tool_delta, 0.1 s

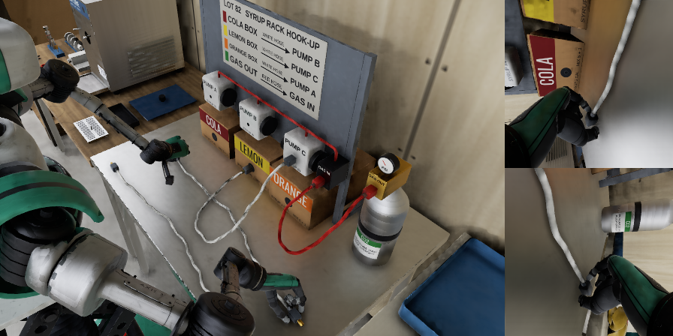R 95 927 482, 38 74 -55, 82 0 57, 18, tips 15 23 124, 15 70 125, 6 43 74, -10 40 66, -22 39 60. L -290 927 1088, -35 75 56, -85 0 -53, 19, tips 15 -24 124, 15 -71 126, 6 -44 74, -10 -40 66, -21 -39 59. Base. Camera 944, -1 67 74, 100 1 0

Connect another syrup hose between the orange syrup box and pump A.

R500500500500500500495t500504500i500496500m500500500r500500499l500500500 L500500500500500500496t500497500i500505500m500500500r500500500l500500500 B500500500
